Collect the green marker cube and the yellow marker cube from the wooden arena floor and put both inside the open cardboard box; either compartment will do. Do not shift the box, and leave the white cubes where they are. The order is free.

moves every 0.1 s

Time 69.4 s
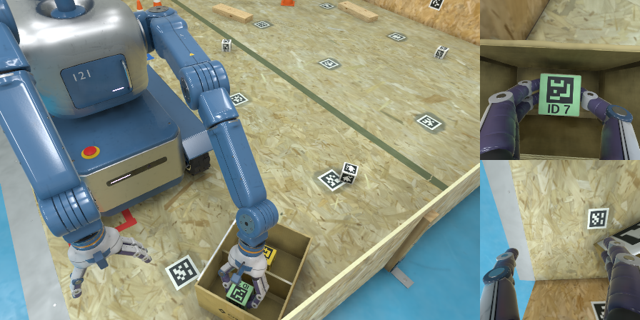C546 R433662327500600500583500556126t500425646i512574647m488574647e399549376 L503698327486593466411503546045t500531645i512469647m488469647e480599409

L498517501
L498512501499500500500
L499508501
L499505501
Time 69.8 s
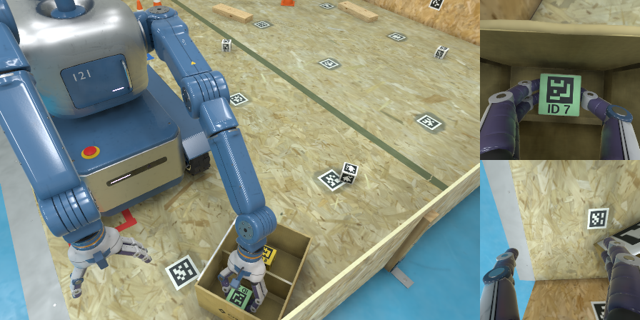C546 R433662327500600500583500556126t500425646i512574647m488574647e399549376 L502703327486593465411503546045t500531645i512469647m488469647e480606409

hold
hold
hold
L499500502
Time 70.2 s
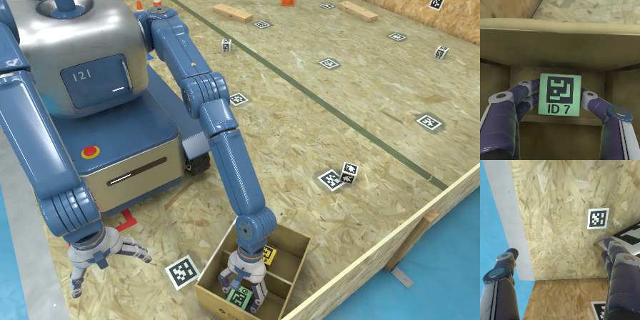C546 R433662327500600500583500556126t500425646i512574647m488574647e399549376 L502703327486593465411504546045t500531645i512469647m488469647e480606409

L499502501
L499503501
L499503502
L499503502
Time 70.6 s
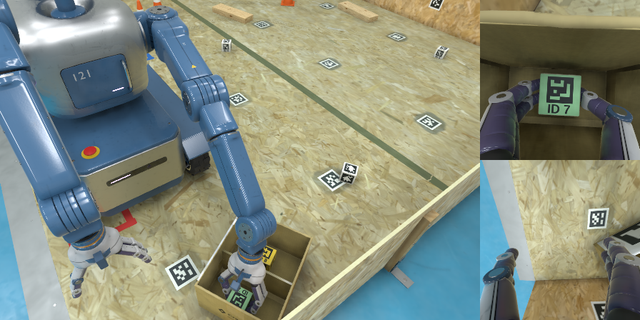C546 R433662327500600500583500556126t500425646i512574647m488574647e399549376 L502705327486593465411504546045t500531645i512469647m488469647e480608410

L499503502
L498502502
L498502501
L498502501
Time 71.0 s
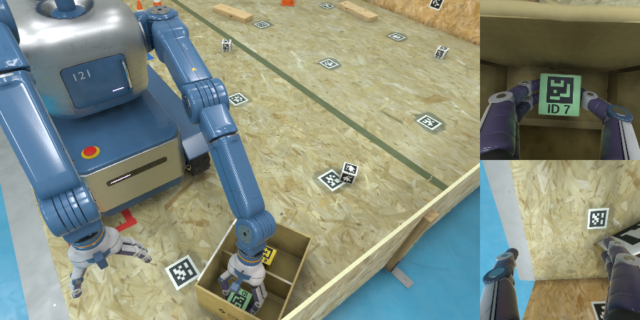C546 R433662327500600500583500556126t500425646i512574647m488574647e399549376 L502706326486593465411503546045t500531645i512469647m488469647e480611410

L499502502
L499502502
L499503502
L499502501
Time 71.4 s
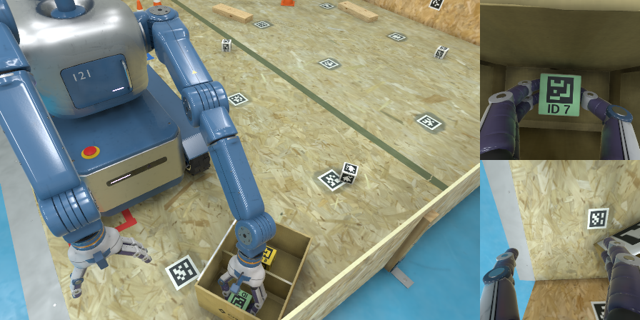C546 R433662327500600500583500556126t500425646i512574647m488574647e399549376 L502707326486593465411503546045t500531645i512469647m488469647e480613410

L499502501
L499502502
L499499503
hold
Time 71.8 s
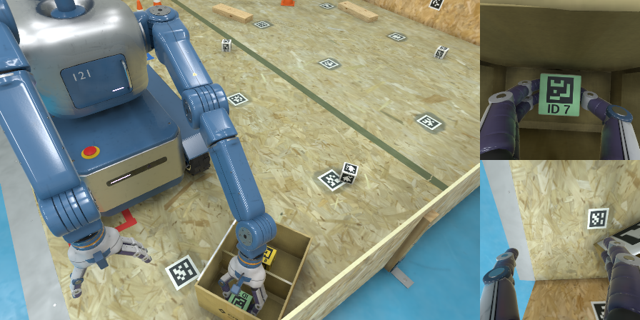C546 R433662327500600500583500556126t500425646i512574647m488574647e399549376 L502707326485593466411503546045t500531645i512469647m488469647e480615410

hold
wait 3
Lt500471490i500524493m500524493
Lt500486497i500511498m500511498
Lt500501500i500499500m500499500
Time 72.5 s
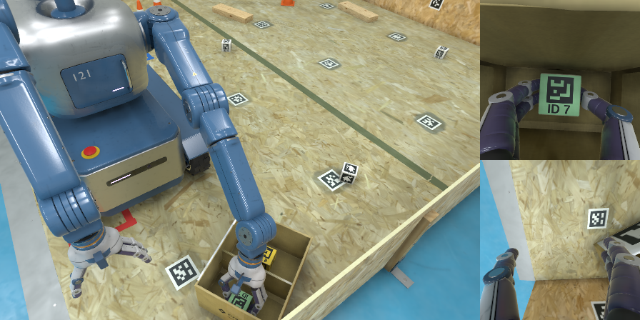C546 R433662327500600500583500556126t500425646i512574647m488574647e399549376 L502707326486593465411503546047t500532645i512468647m488468647e480615410

Lt500502500i500497500m500497500
Lt500504500i500496500m500496500
Lt500510500i500490500m500490500
Lt500511500
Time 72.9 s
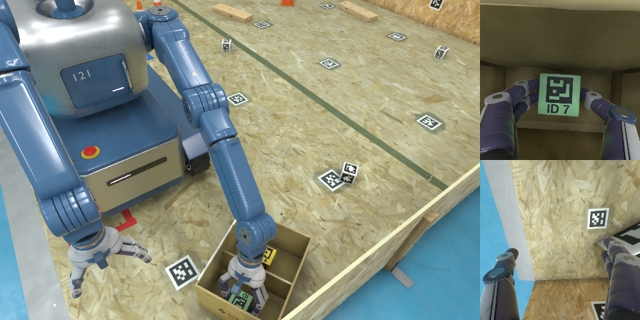C546 R433662327500600500583500556126t500425646i512574647m488574647e399549376 L502707326486593465411504546061t500539645i512461647m488461647e480615410

Lt500507500i500494500m500494500
Lt500502500
hold
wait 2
L498495503
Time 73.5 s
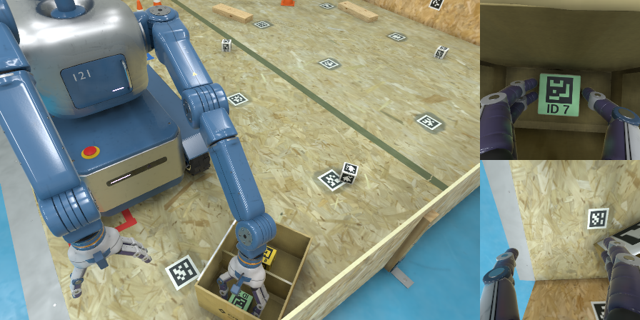C546 R433662327500600500583500556126t500425646i512574647m488574647e399549376 L502707326486593465411504546069t500543645i512458647m488458647e480615410

L498490504
L499484504
L499480504
L499475505
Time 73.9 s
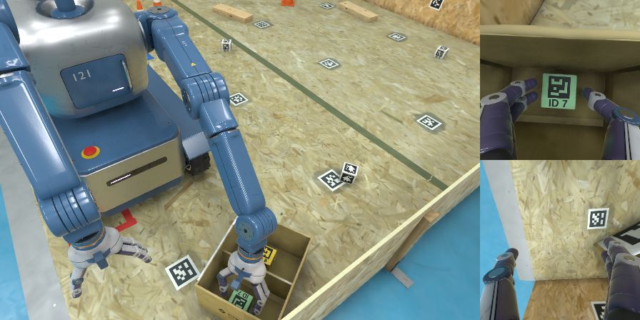C546 R433662327500600500583500556126t500425646i512574647m488574647e399549376 L502701326486593465411504546069t500543645i512458647m488458647e480605409

L501471506
L502469506500500500500
L502469506
L501469504
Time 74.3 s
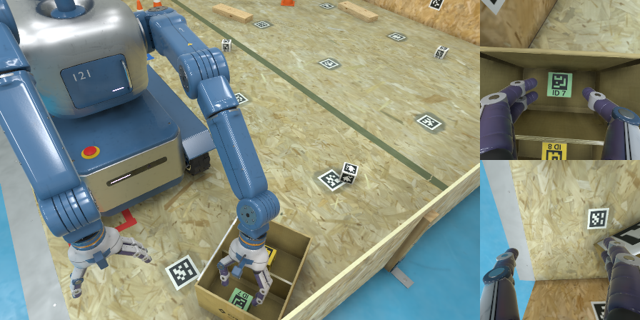C546 R433662327500600500583500556126t500425646i512574647m488574647e399549376 L503689328486593465411504546069t500543645i512458647m488458647e480590410

L501470503
L501473504
L501477504
L501483503
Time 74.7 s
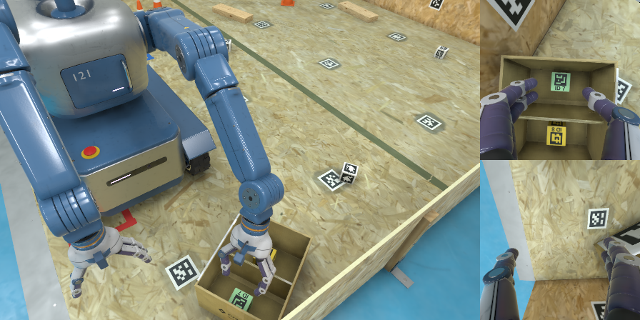C546 R433662327500600500583500556126t500425646i512574647m488574647e399549376 L504677329486593465411504546069t500543645i512458647m488458647e479580411

L500489503
L499494502
hold
hold
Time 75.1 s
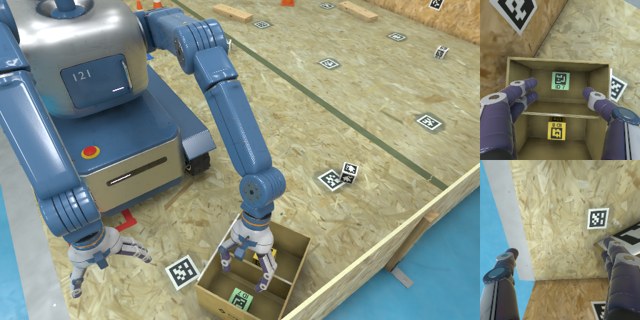C546 R433662327500600500583500556126t500425646i512574647m488574647e399549376 L504673330486593465411504546069t500543645i512458647m488458647e479577412

hold
L500498506t500512501i500488500m500488500
L502495511t500524501i500476500m500476500
L504490516500499500500t500530500i500472500m500472500
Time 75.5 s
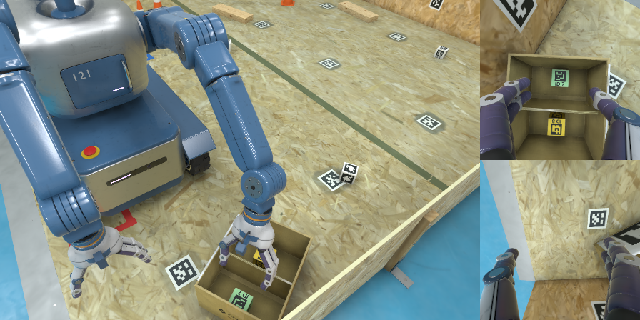C546 R433662327500600500583500556126t500425646i512574647m488574647e399549376 L505672333486593465411504546102t500560647i512441648m488441648e479575413

L505487520t500520499m500481499
L506482527i500490499m500490499
L507479533t500502499
L508477533
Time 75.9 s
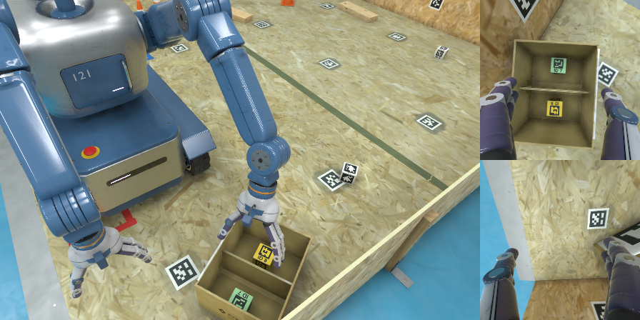C546 R433662327500600500583500556126t500425646i512574647m488574647e399549376 L508663345487593465411504545126t500574646i512426647m488426647e480563419

L508478532
L507479533
L506480533
L506482529
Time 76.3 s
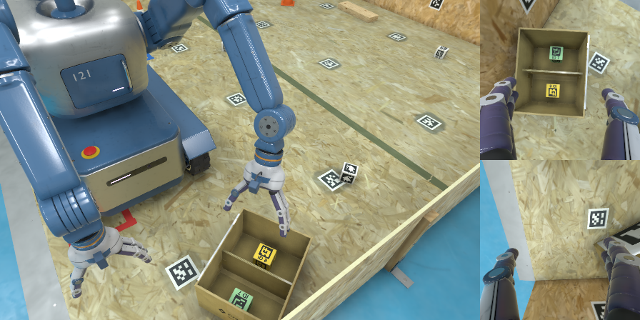C546 R433662327500600500583500556126t500425646i512574647m488574647e399549376 L512654358486592464411504545126t500575645i512426647m488426647e483550430

L505485524
L504489517
L502492512
L500497507
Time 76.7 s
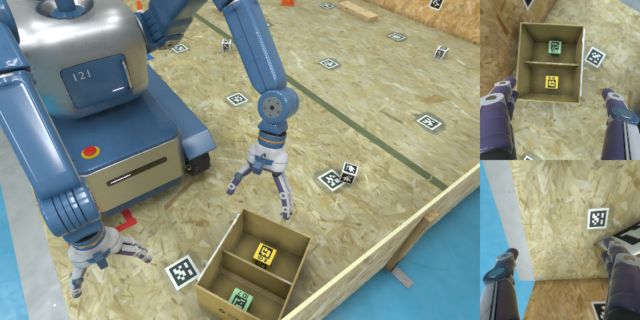C546 R433662327500600500583500556126t500425646i512574647m488574647e399549376 L513650365486593465411504545126t500575645i512426647m488426647e485545438

hold
hold
hold
hold
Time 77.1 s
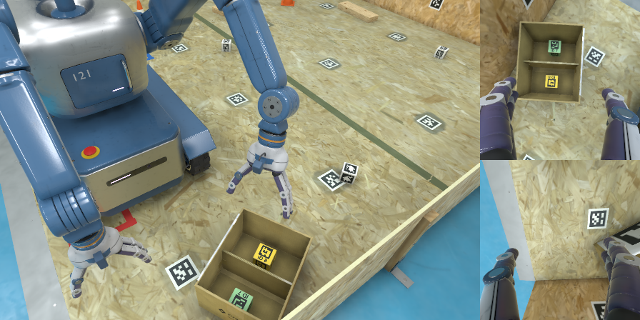C546 R433662327500600500583500556126t500425646i512574647m488574647e399549376 L513650365486593465411504545126t500575645i512426647m488426647e485545439

hold
hold
hold
hold
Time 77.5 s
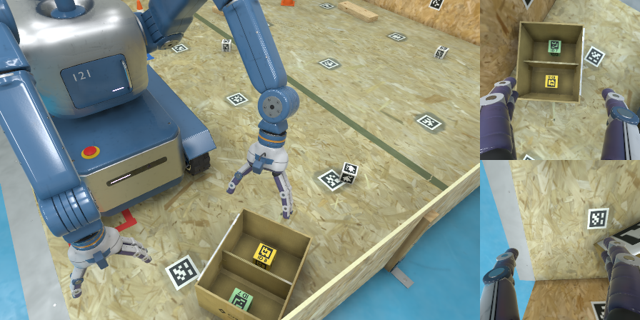C546 R433662327500600500583500556126t500425646i512574647m488574647e399549376 L513650365486593465411504545126t500575645i512426647m488426647e485545438

done
